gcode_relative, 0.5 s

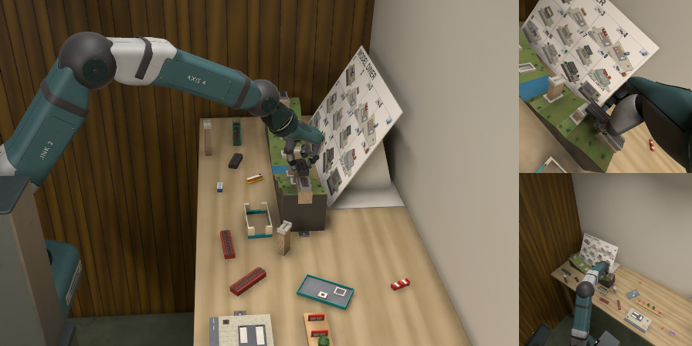R 359 -575 141, 12 3 -99, 28 -96 1, 11, tips 15 28 124, 15 63 125, 7 45 63. Base. Camera -818 -454 867, 84 -2 -54, -1 -100 1

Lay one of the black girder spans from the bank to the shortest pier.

G91 G1 X0.0 Y-0.5 Z-9.4 A0.0 B0.0 C0.0 S0.0
